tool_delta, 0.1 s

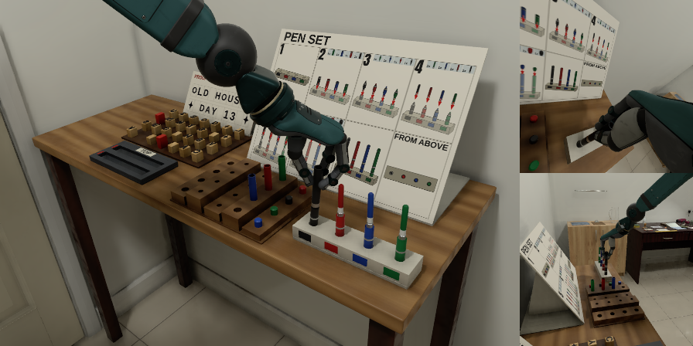R 65 337 581, 1 99 12, 100 0 -4, 2, tips 16 37 124, 24 51 126, 6 56 125. Camera 1257, -3 48 87, 100 7 0

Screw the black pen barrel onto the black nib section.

R509496500496490484498t501511496i499496499m500494497
